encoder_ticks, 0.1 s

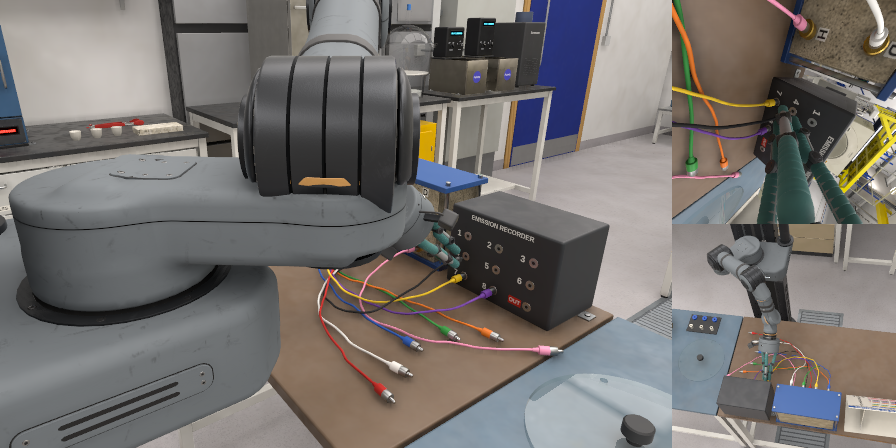R joints 38 -89 65 103 -132 51 3, 634 179 83, 77 -1 -64, 33 86 38, 16. Torso joints 926. Base. Camera -1 -369 473, 53 76 -37, 82 -57 0
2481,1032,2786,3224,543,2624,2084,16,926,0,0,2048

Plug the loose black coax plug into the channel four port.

2476,1054,2783,3210,544,2605,2075,0,926,0,0,2048
